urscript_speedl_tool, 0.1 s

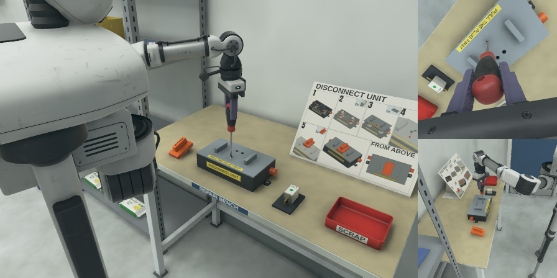R 62 411 921, 1 100 0, -31 1 95, 33. Base. Camera 649, -1 48 88, 100 3 0

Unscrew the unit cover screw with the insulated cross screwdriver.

speedl(in_tool([0.005, 0.002, 0.000, 0.00, 0.00, -2.23]), a=5)
rq_move(200)
set_base([0.000, 0.000, 0.00])
